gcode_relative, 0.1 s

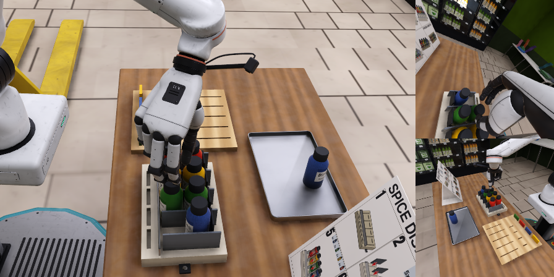R 518 -203 1022, 2 -1 -100, -45 -90 0, 40, tips 21 36 177, 34 97 178, 9 97 178, -14 57 94, -30 55 84. Base. Camera 534 -839 1644, 5 76 -65, 100 -1 6

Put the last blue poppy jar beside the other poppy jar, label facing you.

G91 G1 X11.3 Y4.5 Z0.3 A0.0 B0.1 C3.7 S39.7
